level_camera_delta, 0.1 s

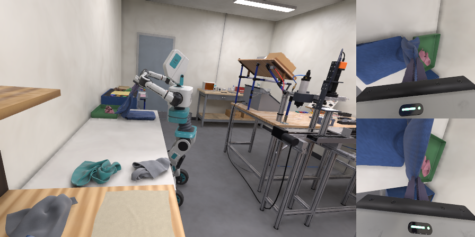R -503 335 2118, -54 84 -2, -82 -53 -21, 7. L -460 335 1915, -54 83 13, -83 -50 -25, 7. Base. Camera 1455, 3 29 96, 100 -9 0

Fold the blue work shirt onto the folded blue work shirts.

R522518505500500493498 L522518505501500495497 B500500500
